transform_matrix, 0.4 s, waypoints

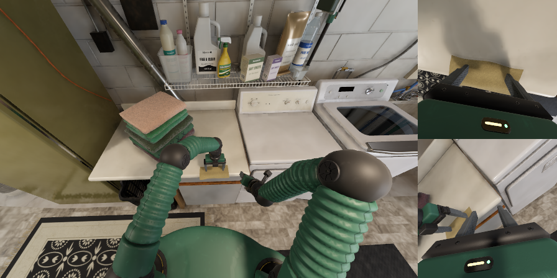R 478 -200 104, 67 4 -74, -26 -92 -29, 56. L 563 -16 14, 0 0 -100, 11 -99 0, 100. Base. Head 4 49. Camera 110 -24 837, 65 6 -76, 7 -100 -2
right matrix: 0.695 -0.264 0.669 0.478 -0.387 -0.921 0.039 -0.200 0.606 -0.286 -0.742 0.104; gripper: 0.056
left matrix: 0.994 0.109 -0.001 0.563 0.109 -0.994 -0.001 -0.016 -0.001 0.001 -1.000 0.014; gripper: 0.100
base: 0.000 0.000 0.000
head: 0.070 0.857

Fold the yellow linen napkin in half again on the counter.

right matrix: 0.695 -0.263 0.669 0.479 -0.382 -0.923 0.034 -0.199 0.609 -0.280 -0.743 0.103
left matrix: 0.992 0.124 -0.003 0.589 0.124 -0.992 -0.002 -0.017 -0.003 0.002 -1.000 0.011
base: -0.022 0.000 -0.001
head: 0.077 0.855
